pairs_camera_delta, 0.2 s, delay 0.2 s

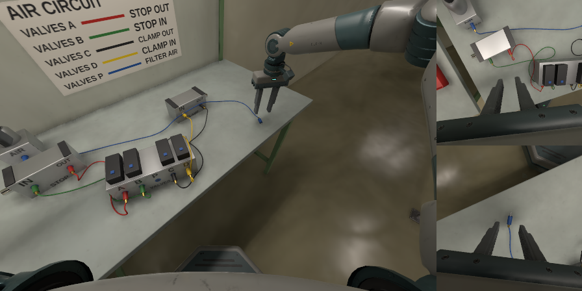R 194 -157 711, 0 64 77, -98 15 -12, 48. L -474 -5 341, 0 63 77, 87 -38 31, 30. Base. Camera 1319, 0 -63 -77

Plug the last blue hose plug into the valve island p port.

R: position x=+0 y=+28 z=+33 rotation rx=-0.1 ry=+0.4 rz=+0.3 grip=-19 | base forward=+0 left=+0 turn_left=+0.0
